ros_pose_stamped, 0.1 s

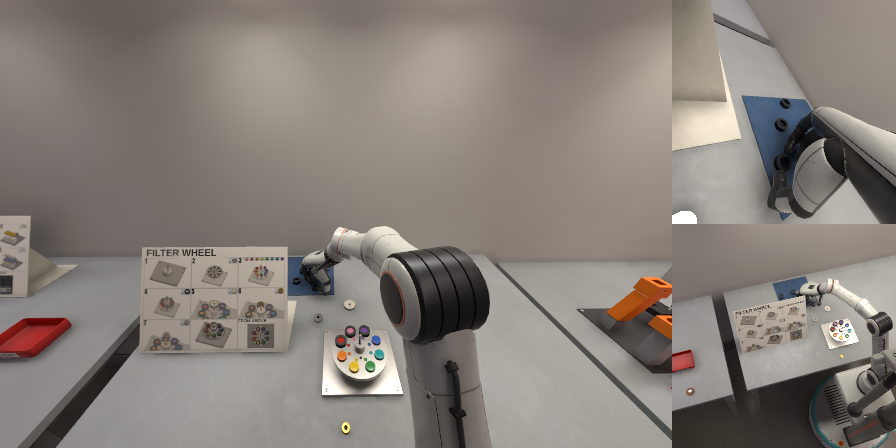R 688 215 4, 0 -1 -100, 75 67 -1, 22, tips 24 36 154, 24 97 157, 9 62 105, -14 57 94, -31 56 84. Base. Camera 33 155 629, 88 -2 -47, -3 -100 0
pose: {position: {x: 0.6882, y: 0.2153, z: 0.0041}, orientation: {x: 0.409, y: 0.913, z: -0.003, w: 0.000}}
gripper: {position: 0.0216}
thumb: {thumb_x: 0.0240, thumb_y: 0.0365, thumb_z: 0.1543}
index: {index_x: 0.0241, index_y: 0.0968, index_z: 0.1568}
middle: {middle_x: 0.0089, middle_y: 0.0618, middle_z: 0.1052}
ring: {ring_x: -0.0141, ring_y: 0.0572, ring_z: 0.0939}
little: {little_x: -0.0308, little_y: 0.0560, little_z: 0.0841}
base: {forward: 0.0000, left: 0.0000, turn_left: 0.000}

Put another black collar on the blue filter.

pose: {position: {x: 0.6882, y: 0.2151, z: 0.0012}, orientation: {x: 0.409, y: 0.913, z: -0.002, w: 0.001}}
gripper: {position: 0.0215}
middle: {middle_x: 0.0088, middle_y: 0.0618, middle_z: 0.1053}
little: {little_x: -0.0305, little_y: 0.0560, little_z: 0.0835}
base: {forward: 0.0001, left: -0.0002, turn_left: 0.000}
